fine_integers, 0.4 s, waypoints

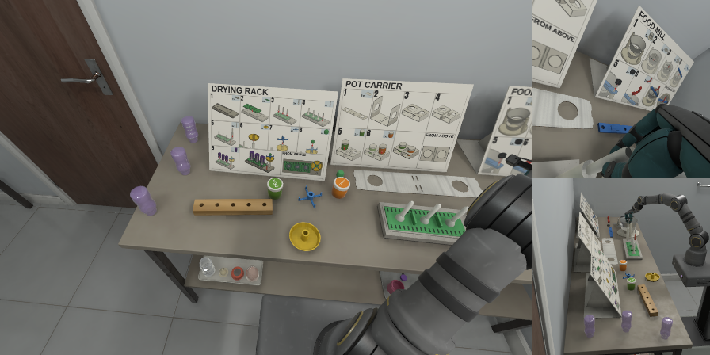R 446 -436 181, 0 1 -100, 71 -70 0, 1, tips 12 29 104, 14 48 105, 5 37 53. Base. Head 5 50. Camera 16 165 679, 64 6 -77, 9 -100 0
44630,-43608,18054,-28937,-12117,-99,117,1240,2894,10411,1350,4821,10542,524,3723,5337,0,0,0,873,8728

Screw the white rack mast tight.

44591,-43621,17837,-29675,-10200,-112,0,1362,4075,10038,1538,3635,10130,522,3743,5311,0,-5,-1,871,8744
